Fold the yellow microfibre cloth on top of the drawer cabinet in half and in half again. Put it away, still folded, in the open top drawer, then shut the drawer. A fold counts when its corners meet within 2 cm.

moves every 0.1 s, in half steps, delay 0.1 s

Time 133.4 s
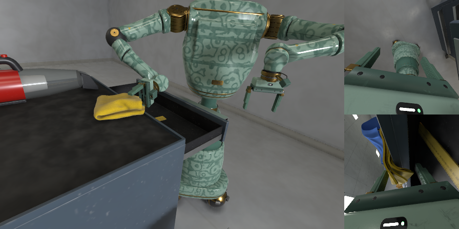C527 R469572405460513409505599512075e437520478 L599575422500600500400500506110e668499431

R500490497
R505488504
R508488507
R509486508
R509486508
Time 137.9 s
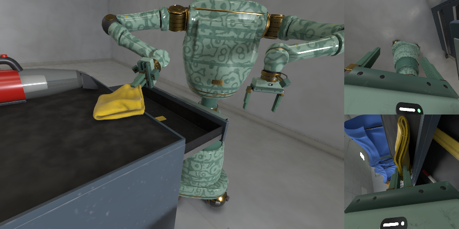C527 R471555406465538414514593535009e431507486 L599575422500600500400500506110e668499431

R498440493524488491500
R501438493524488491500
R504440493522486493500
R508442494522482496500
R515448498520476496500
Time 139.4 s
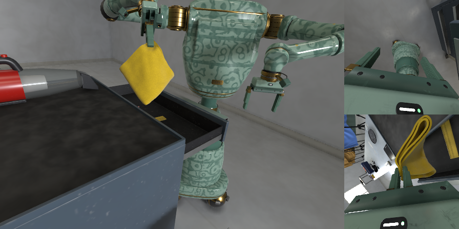C527 R485520404515575436482566573008e429492492 L599575422500600500400500506110e668499431

R550498507504466501500
R550502507504468501500
R550508504503470503500
R545522500503476503500
R541538496502484501500
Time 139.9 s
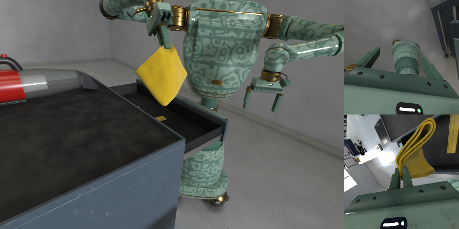C527 R499521406532578446460563567008e431490485 L599575422500600500400500506110e668500431

R536548495500490500500
R534552495500492500500
R527552494500494500500
R521550494
R511546496
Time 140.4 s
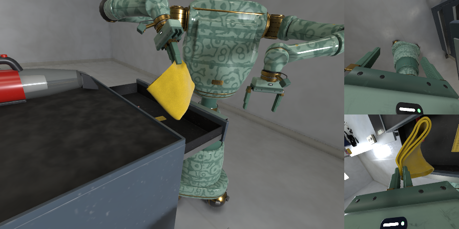C527 R509533404538579452452561563008e433493478 L599575422500600500400500506110e668500431

R505542497
R501536498
R503526500
R502514501
R500504500499498502500
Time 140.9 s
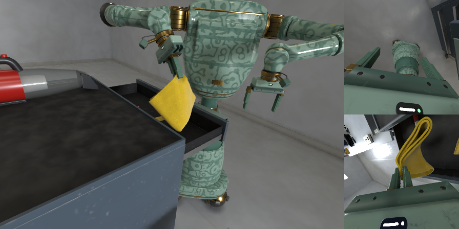C527 R511543403538579452452562562008e434497476 L599575422500600500400500506110e668500431

hold
hold
hold
hold
hold
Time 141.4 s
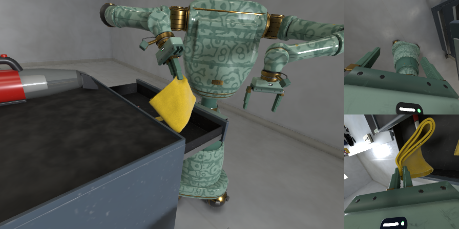C527 R511545403538579451451562562008e434498476 L599575422500600500400500506110e668500431

hold
hold
hold
hold
hold
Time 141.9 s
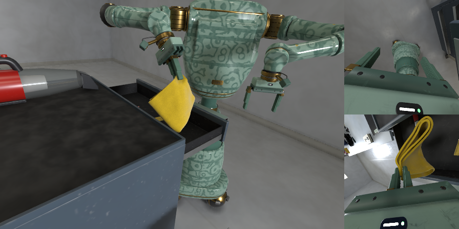C527 R511545403538579451451562562008e434498476 L599575422500600500400500506110e668500431

hold
hold
hold
hold
hold
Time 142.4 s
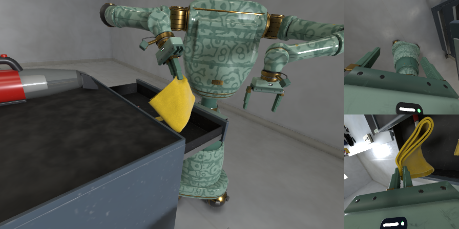C527 R511545403538579451451562562008e434498476 L599575422500600500400500506110e668500431

hold
hold
hold
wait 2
R499512504498500499500
R498528506496500499500
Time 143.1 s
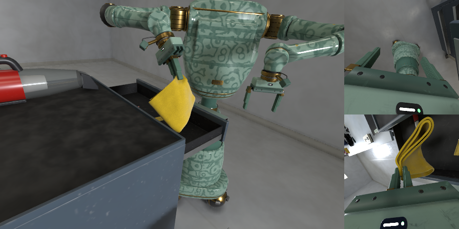C527 R511545403538579451451562562008e434498476 L599575422500600500400500506110e668500431

R493538508494498498500
R492542509494498495500
R487542515492500493500
R480538523491500495500
R476534527490500494500
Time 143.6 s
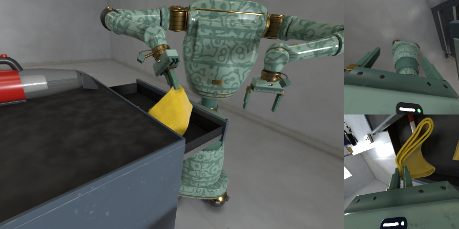C527 R509556406541574448454567559008e432502481 L599575422500600500400500506110e668500431

R475532529490500494500
R477532530490500494500
R477532530491498492500
R474532530492498493500
R471530530491500495500
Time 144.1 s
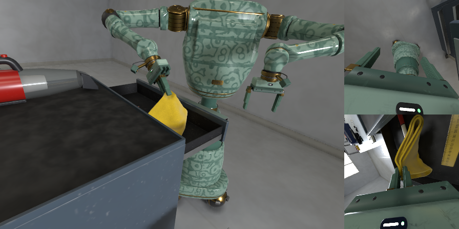C527 R502564413546567442458574553008e429503493 L599575422500600500400500506110e668500431

R471530530491500495500
R471528530492500493500
R475526529492500493500
R479522524494500495500
R488514514
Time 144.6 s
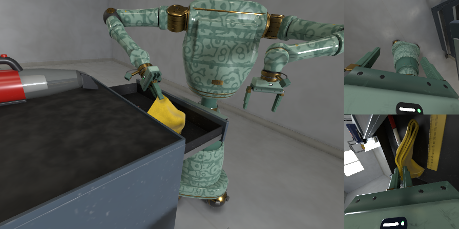C527 R496572420549561438462579548008e428501503 L599575422500600500400500506110e668500431

R496504505
hold
hold
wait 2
R500496497
hold
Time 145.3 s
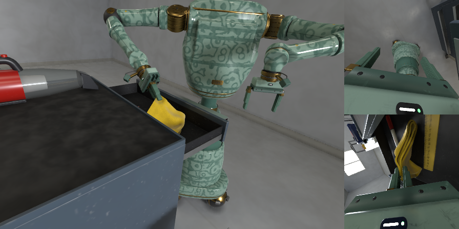C527 R494574422549560437463580548008e428500504 L599575422500600500400500506110e668500431

R500496500
hold
hold
hold
R492506506497500497500
R484514512
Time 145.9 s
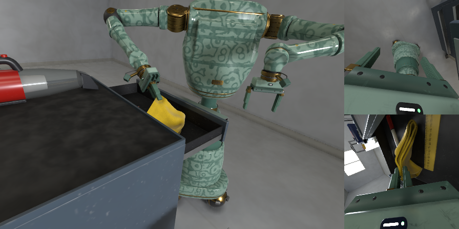C527 R494573422549560437463580547008e428500504 L599575422500600500400500506110e668500431

R481514515496500499500
R485512514496500499500
R487510512
R487510512497500497500
R487512512495500496500e499498507 Le498498499
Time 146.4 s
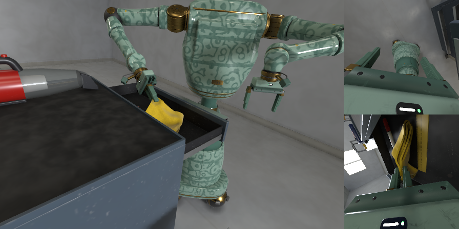C527 R491577426550559436463581546008e428499506 L599575422500600500400500506110e668500431

R487514512
R487518518495500496500
R487530524495500496500
R482522521495498496500
R481520518495498496500
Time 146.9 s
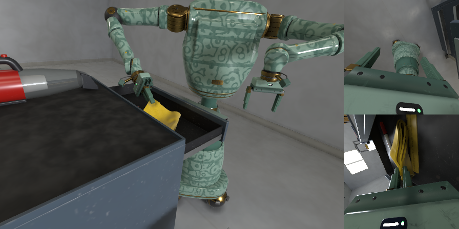C527 R486581430550556434465583544008e428499508 L599575422500600500400500506110e668499431

R482520521
R482520521497500497500
R480522520495500496500
R483520517
R484518515497500497500
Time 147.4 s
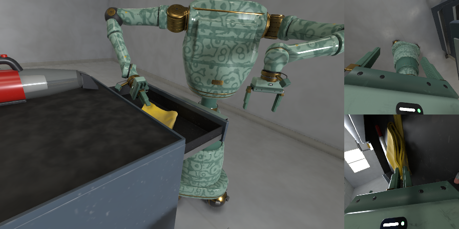C527 R481587435553553433467585541008e428500508 L599575422500600500400500506110e668499431

R489510509
R496504505
hold
hold
hold
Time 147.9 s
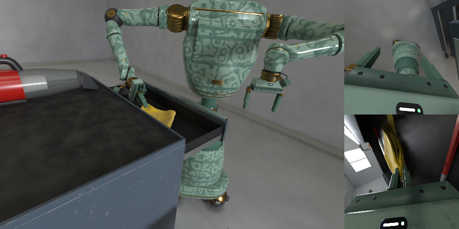C527 R479590437553552433468586541008e428500508 L599575422500600500400500506110e668499431

hold
R499498502500500500520 L489504501497508500460
L476510503496518502460
R493498508 L465514504495528503460
R488498514 L458518506493532505460
R483498520 L454518505490534505460
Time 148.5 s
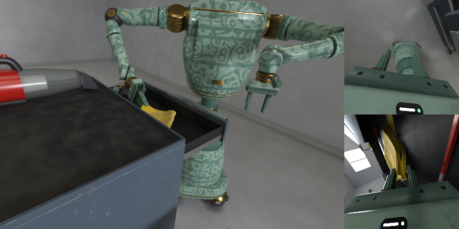C527 R478589438553552433468585541028e428500509 L593578423498600497402499521042e665501429

R482498521 L454520505489536506471
R480498523502500501500 L454518505489536506500
R482498524 L454518505492534506500
R482490524503500503500 L452518503492534506500
R482478524506500505500 L451518502490532505500
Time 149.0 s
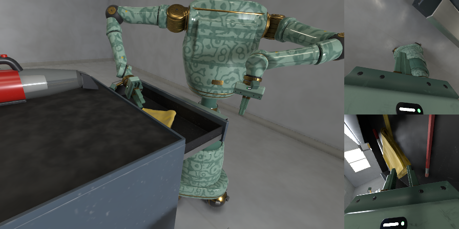C527 R473589444553553433467585542028e428497512 L581583424491599491414497551000e656508426

R482464524509500508500 L448514499490528505500
R483454525511500509500 L442508497490524505500
R486442522511500509500 L436506494490522505500
R490432521510500506500 L434504493490520505500
R493424518509500505500e523406507 L443502493492516506500
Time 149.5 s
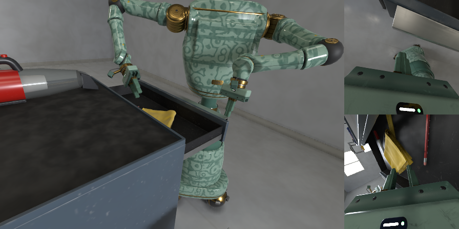C527 R468577450548562438462578549028e430484521 L565586423485598485429499570000e645513424

R494420516508498507500e531398495 L457502494493512505500
R499428513506498505500e533404489 L477502496
R499438510505498504500 L493500499499502502500
R500462506
hold
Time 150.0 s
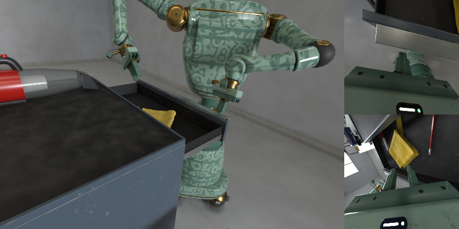C527 R467559453545568442457573553028e438459521 L558587422481597483434500575000e638515423

hold
hold
hold
hold
R499500502
hold
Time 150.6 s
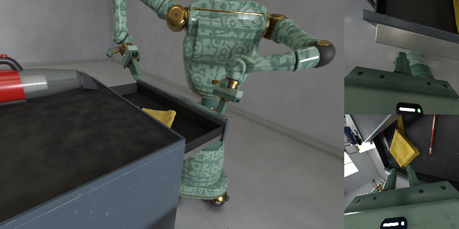C527 R467559453545568442458573553028e439457521 L558587422481597483434500575000e638515423

hold
hold
R513526485497500497472
R526554467494502495500
R532570457492500493500
R531570455492500493500
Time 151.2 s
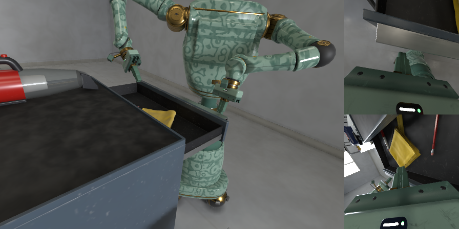C527 R470564450546566441459575552000e435466520 L558587422481597483434500575000e638515423

R532568457492500493500
R531564458493500496500
R526554464494500498500
R522546469495502496500
R514538478497502497500
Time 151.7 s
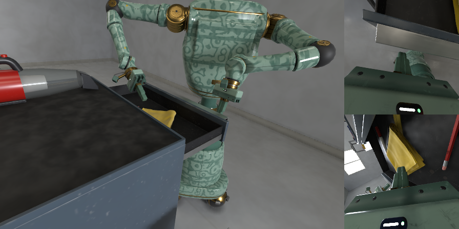C527 R478582439550559437463581546000e428492513 L558587422481597483434500575000e638515423

R509532484
R505526491
R501520496
R499516502
R497514503
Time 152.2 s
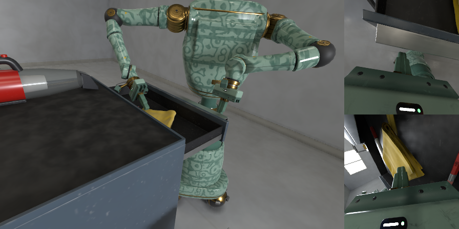C527 R480590435551558436465582545000e428500507 L558587422481597483434500575000e638515423

R498508506
R498502509
R498498509
R499494507
R499486504
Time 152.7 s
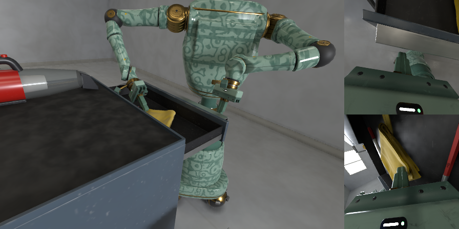C527 R480592436550558436465582545000e428501507 L558587422481597483434500575000e638515423

R497476503
R492466512
R486458522502500501500
R479452530e504452544
R475448534503500503500e509442542
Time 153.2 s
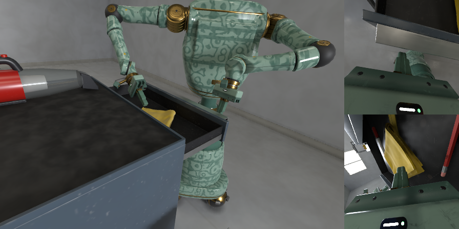C527 R478585439550558436464581546000e428494512 L558587422481597483434500575000e638515423

R477438536503500503500e512426537
R480430535503498503500e518414531
R484426531502498501500
R486428528
R493454518 L500498500
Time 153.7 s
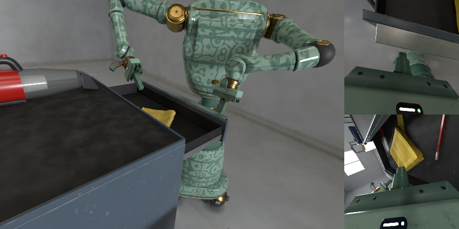C527 R471568448548561437462579548000e432475522 L558587422481597483434500575000e638515423

R499482507
R500498500500500500500
hold
hold
L494500495499500502500
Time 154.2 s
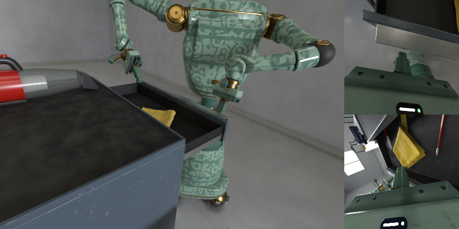C527 R470563450548562438462579548000e435467523 L558587422481597483434500575000e638515423

L486500488497500503500
L480500483495500506500
L476498482493500508500
L472500478493500508500
L467498471492500509500
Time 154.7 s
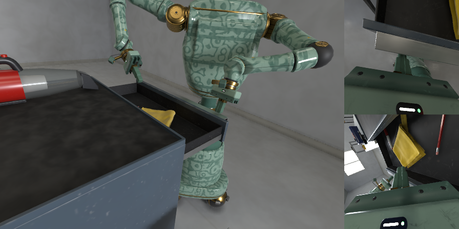C527 R470563450548562438462579548000e435467523 L555587419478596481434500575000e636517423

L459498465491500511500
L450498457488500514500
L446498453487500515500
L441498452487500515500
L440498450486500517500
